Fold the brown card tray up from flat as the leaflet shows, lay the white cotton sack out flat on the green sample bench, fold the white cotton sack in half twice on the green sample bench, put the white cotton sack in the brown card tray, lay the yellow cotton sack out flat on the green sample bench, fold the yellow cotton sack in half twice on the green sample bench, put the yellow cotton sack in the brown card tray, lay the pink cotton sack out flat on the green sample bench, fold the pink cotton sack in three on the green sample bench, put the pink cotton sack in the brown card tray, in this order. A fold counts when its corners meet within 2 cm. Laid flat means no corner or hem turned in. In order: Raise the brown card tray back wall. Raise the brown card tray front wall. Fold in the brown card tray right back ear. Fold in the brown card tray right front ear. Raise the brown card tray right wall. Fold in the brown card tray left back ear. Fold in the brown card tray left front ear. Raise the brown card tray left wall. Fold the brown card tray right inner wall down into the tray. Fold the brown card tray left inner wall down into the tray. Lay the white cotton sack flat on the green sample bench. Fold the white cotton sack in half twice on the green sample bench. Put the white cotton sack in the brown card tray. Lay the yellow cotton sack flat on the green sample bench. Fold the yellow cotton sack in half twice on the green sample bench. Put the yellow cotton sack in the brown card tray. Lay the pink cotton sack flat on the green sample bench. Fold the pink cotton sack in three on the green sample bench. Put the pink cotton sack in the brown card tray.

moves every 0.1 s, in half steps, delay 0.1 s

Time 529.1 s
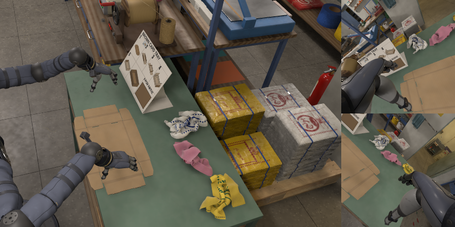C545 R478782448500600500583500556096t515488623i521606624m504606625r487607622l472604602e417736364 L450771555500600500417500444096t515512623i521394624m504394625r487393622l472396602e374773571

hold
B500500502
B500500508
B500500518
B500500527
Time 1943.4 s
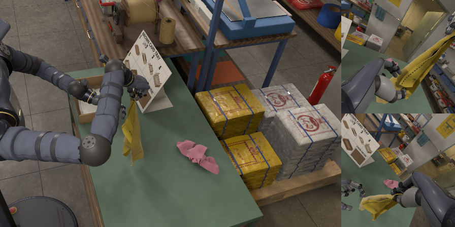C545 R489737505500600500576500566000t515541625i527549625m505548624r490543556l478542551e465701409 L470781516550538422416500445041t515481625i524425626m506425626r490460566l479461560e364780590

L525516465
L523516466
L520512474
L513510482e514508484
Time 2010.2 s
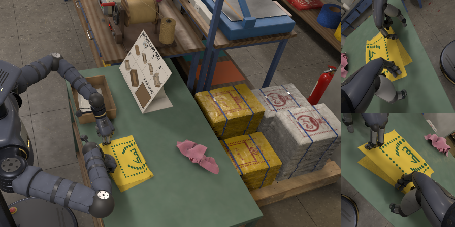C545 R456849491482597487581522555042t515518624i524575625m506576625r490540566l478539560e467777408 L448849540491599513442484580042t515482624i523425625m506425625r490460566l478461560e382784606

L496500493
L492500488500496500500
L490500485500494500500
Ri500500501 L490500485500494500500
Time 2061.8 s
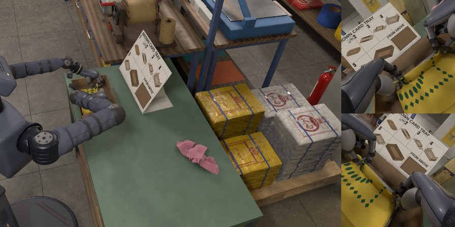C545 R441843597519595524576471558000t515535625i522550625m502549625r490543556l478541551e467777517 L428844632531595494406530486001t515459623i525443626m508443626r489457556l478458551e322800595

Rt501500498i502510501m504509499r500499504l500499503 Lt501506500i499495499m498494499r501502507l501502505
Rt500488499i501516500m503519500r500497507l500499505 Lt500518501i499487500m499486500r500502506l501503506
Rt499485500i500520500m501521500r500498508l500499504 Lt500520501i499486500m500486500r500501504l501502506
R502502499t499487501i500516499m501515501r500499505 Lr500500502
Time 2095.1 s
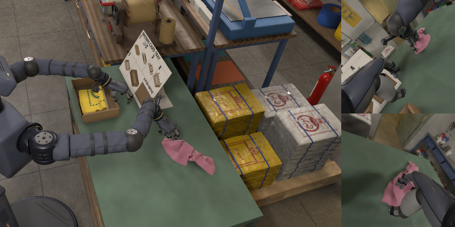C545 R532842549502600499596498471056t515511624i524582625m506582625r491540566l479539560e488774480 L471816578521598500402521502035t515478624i524428626m506428625r490460566l478461560e358779587

R511508503500490500500t500505500i500495500m500495500
R514510506500486500500t500505500i500495500
R518512509500482500500t500501500i500499500m500499500
R518514509500482500500t501511499i499495500m500495499r499501499l500500499
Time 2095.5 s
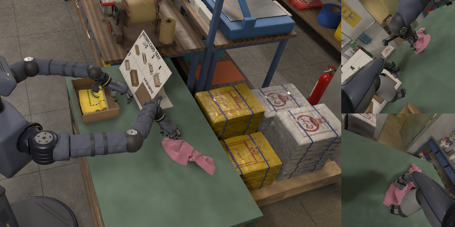C545 R534844550502600499598498478047t515516624i524578625m506578625r491540566l479539560e488775479 L471816578521598500402521502035t515478624i524428626m506428625r490460566l478461560e358779587

R514518506500486500500t500502500i500498500m500498500r499501500l501500500
R508524503502492499500t501512498i500493499m500493499r500501499l500500499
R503526501t499497500i500501500m500501500r500500501l500500501
R500520500
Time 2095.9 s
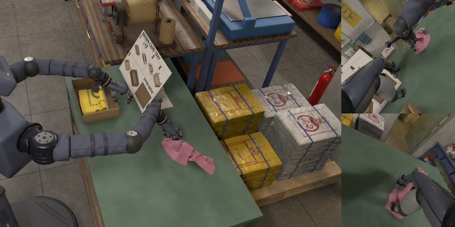C545 R537848551502600500599498487034t516524623i524573625m506573625r490540565l479539559e488777480 L471816578521598500402521502035t515478624i524428626m506428625r490460566l478461560e358779587

R498516501i500503501m500503501
hold
hold
hold
hold
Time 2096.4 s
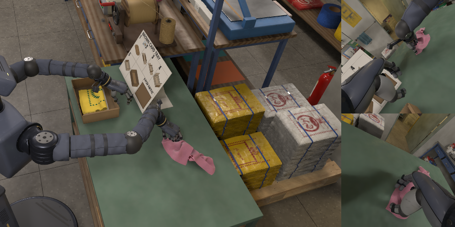C545 R537851551502600500599498487042t515519624i523576626m506576625r490540566l478539560e488778480 L471816578521598500402521502035t515478624i524428626m506428625r490460566l478461560e358779587

Rt500499501
R500504500
hold
R499506498
Rt501499500
hold
R500508500m500501501
Rt500498500
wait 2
Rt501499500
R499504498
R499500498m499502500
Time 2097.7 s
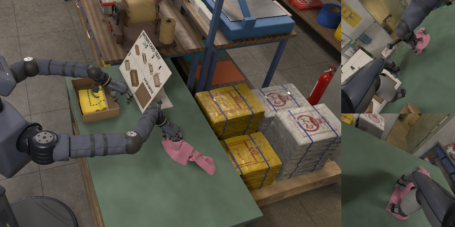C545 R537851551502600500599498487043t515518624i523576626m506575626r490540566l478539560e488779480 L471816577521598500402521502035t515478624i524428626m506428625r490460566l478461560e358779587

R500494500498496501500
R498490501498488501500
R498490501499480498500
R497494499499476498500t499500500m501499500
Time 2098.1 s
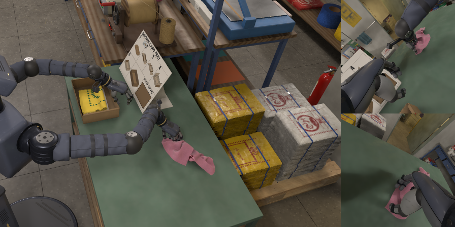C545 R537850551502600499599498490044t516517624i523576626m506577626r490540566l478539560e488778479 L471816578521598500402521502035t515478624i524428626m506428625r490460566l478461560e358779587

R496502502500476500500
R498508501500484500500
R498514501500492500500
R498514501
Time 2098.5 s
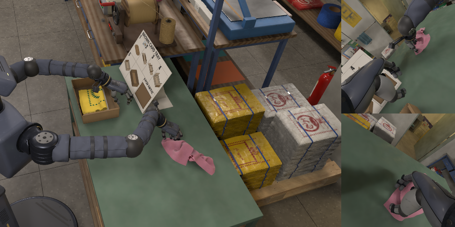C545 R536850551503600499600497507044t515517624i523576626m506576625r490540566l478539560e489778475 L471816577521598500402521502035t515478624i524428626m506428625r490460566l478461560e358779587

R500510500
R499510498t501501500
hold
hold
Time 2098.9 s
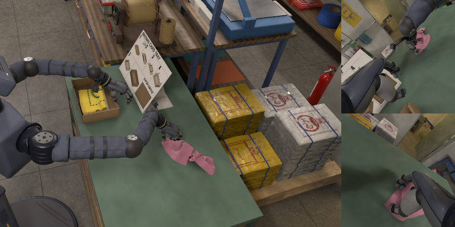C545 R536851551502600500600498508043t514518624i523576626m506576625r490540566l478539560e489778475 L471816577521598500402521502035t515478624i524428626m506428625r490460566l478461560e358779587

hold
hold
hold
Rt501499501
R502508499t502499501
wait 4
R500510500t502500500
R500512500501500497500
R499514498500500496500
R499512498t502500500
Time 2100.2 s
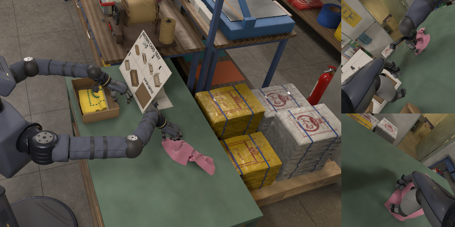C545 R536851551503600500600497509043t515518625i523576626m506576625r490540566l478539560e489778475 L471816577521598500402521502035t515478624i524428626m506428625r490460566l478461560e358779587

hold
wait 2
R500514500
R500514500500500496500
R500512500t502499500
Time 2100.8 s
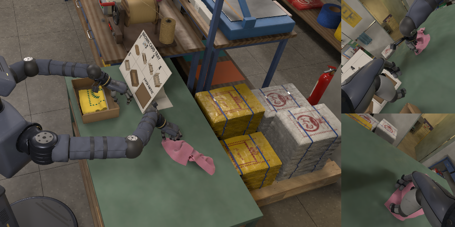C545 R536851551504600500600497509043t515518624i523576626m506576625r490540566l478539560e489778475 L471816577521598500402521502035t515478624i524428626m506428625r490460566l478461560e358779587

hold
hold
hold
R499514498
R499514498500500496500
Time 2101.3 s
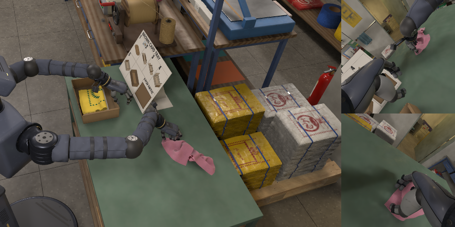C545 R536851551505600500599495509043t515518624i523576626m506576625r490540566l478539560e489778475 L471816577521598500402521502035t515478624i524428626m506428625r490460566l478461560e358779587

Rt503499501
Rt503499501
R502514499
hold
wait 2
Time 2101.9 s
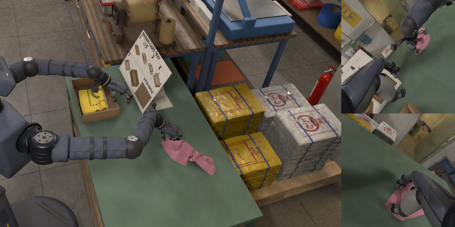C545 R536850551506600500599494509043t515518624i523576626m506576625r490540566l478539560e489778474 L471816577521598500402521502035t515478624i524428626m506428625r490460566l478461560e358779587

R502516499499502503500
R502518499498502505500t503499501
R502516499498500505500
hold
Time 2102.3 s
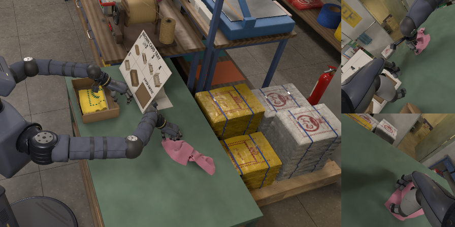C545 R536851551503600500600497509043t515518624i523576626m506576625r490540566l478539560e489778475 L471816577521598500402521502035t515478624i524428626m506428625r490460566l478461560e358779587

R502514499
R500512500
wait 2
Rt501505500i500494500m500495500
Rt500505500
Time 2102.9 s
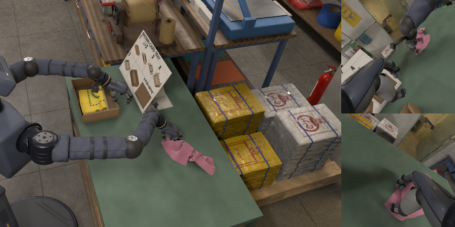C545 R536851551502600500600498509043t515518625i523576626m506576626r490540566l478539560e489778475 L471816577521598500402521502035t515478624i524428626m506428625r490460566l478461560e358779587

Rt500505500i500494500m500495500
Rt500506500i500494500m500494500
Ri500494500
Rt501506500i500494500m500494500
